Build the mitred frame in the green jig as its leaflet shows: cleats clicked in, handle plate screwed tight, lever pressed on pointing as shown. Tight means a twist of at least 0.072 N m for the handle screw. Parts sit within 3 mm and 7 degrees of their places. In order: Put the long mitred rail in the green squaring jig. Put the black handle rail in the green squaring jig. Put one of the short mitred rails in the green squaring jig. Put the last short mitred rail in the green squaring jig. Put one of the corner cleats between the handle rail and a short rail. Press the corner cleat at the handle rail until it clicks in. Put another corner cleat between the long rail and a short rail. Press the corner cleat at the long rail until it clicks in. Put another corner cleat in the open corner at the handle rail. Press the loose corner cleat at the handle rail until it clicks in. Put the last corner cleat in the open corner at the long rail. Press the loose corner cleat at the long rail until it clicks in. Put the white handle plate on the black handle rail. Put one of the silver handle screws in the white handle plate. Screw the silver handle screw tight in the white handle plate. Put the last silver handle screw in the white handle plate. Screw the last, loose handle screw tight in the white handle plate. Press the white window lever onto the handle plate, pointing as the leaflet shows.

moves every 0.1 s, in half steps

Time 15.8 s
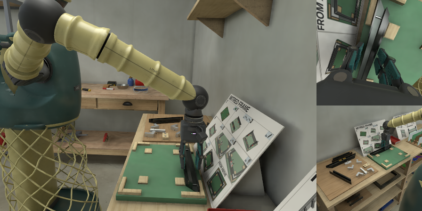C514 R532594415500600500400500503042e426482393

R496444549
R493448581500498500500e504464520
R489466605e513466529
R490486613e523472538
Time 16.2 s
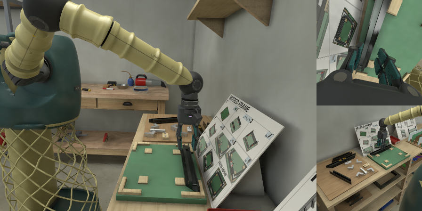C514 R530584435500600500400500502042e427474398

R492496617500500500504e530476544
R492500619500498500500e536482547
R496498621e541482555
R504498620500498500497e545486560
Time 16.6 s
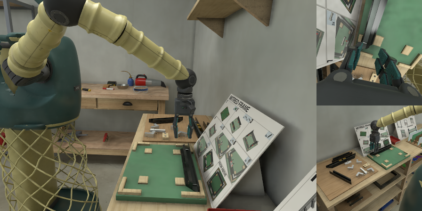C514 R530583461500600500400500501046e435469409

R514498619e548492566
R524500618e552500572
R536500613
R546498611
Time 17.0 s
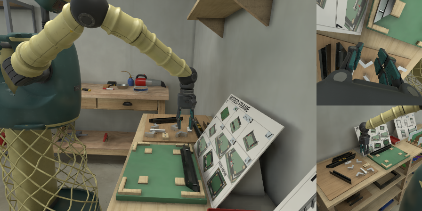C514 R536583486500600499400500501043e447468425

R553500608e555518584
R559500603e555528584
R561502601502500500504e551532586
R563502599e548534588
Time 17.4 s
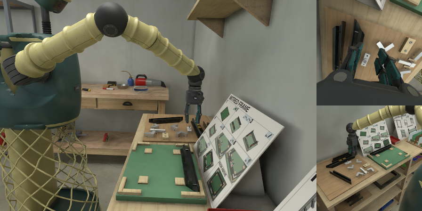C514 R549583509499600500400499501046e459474444

R562506597e546540590
R551520582500500498497e539542581
R540532565e530542566
R528530542e520534542
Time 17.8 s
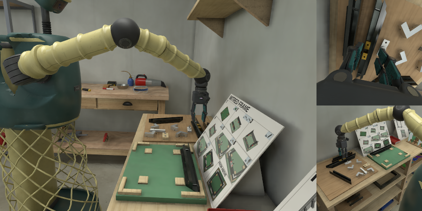C514 R560588526499600500400499501044e468483462

R516522521
R506510505
hold
hold
hold
